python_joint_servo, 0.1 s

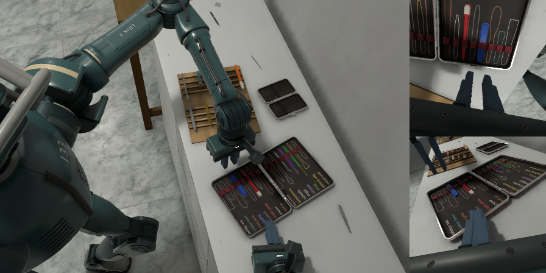R joints 63 7 -70 47 -52 64 -88, 536 99 818, -19 90 -39, 98 21 1, 0. L joints 107 56 -117 114 93 -74 1, 415 247 847, 1 -1 -100, -81 -58 -1, 17. Torso joints 311. Base. Camera 422 -244 1747, -8 52 -85, 99 16 1
right.servo_j([1.092, 0.130, -1.224, 0.818, -0.915, 1.121, -1.534])
right.gripper.move(0.000)
left.servo_j([1.875, 0.978, -2.046, 1.995, 1.631, -1.288, 0.020])
left.gripper.move(0.017)
torso.move(0.311)
base.move(0.000, 0.000, 0.000)

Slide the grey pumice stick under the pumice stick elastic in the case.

right.servo_j([1.091, 0.126, -1.231, 0.811, -0.922, 1.121, -1.534])
left.servo_j([1.907, 1.169, -2.069, 2.107, 1.588, -1.339, -0.124])
